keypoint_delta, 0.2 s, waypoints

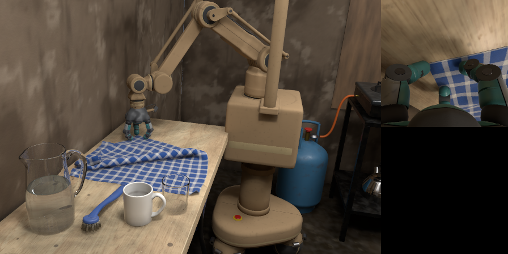R -203 571 1426, 1 100 -2, 26 -2 -96, 53, tips 0 -37 120, 32 18 120, -32 19 120. Camera 592, 1 35 94, 100 -4 0

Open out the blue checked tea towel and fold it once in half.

R501500497508500472493501526t500515496i484490494m516490494
